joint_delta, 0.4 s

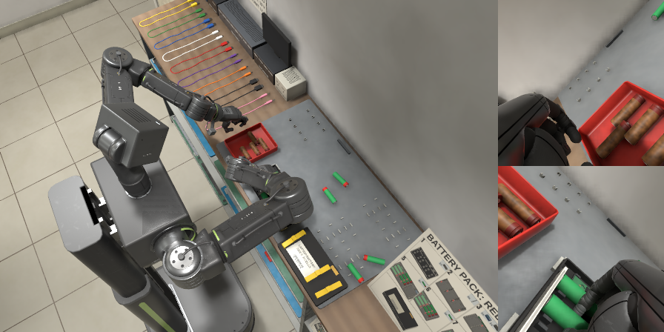R joints 91 0 -123 106 45 -75 123, 429 69 27, 0 0 -100, 100 0 0, 6, tips 13 26 104, 13 52 105, 5 38 52, -9 36 47, -18 35 43. L joints 99 81 -123 136 29 -51 73, 430 272 101, 10 -1 -99, -99 10 -10, 13, tips 14 -21 90, 14 -57 92, 5 -36 62, -9 -34 55, -18 -32 50. Torso joints 710. Base. Camera 103 -617 1370, 19 49 -85, 88 -47 -7

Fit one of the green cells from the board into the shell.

R500500500500500500500502t500499500i500501500m500500500r500500500l500500500 L500500500500500500500499t500500500i500500500m500500500l500500500
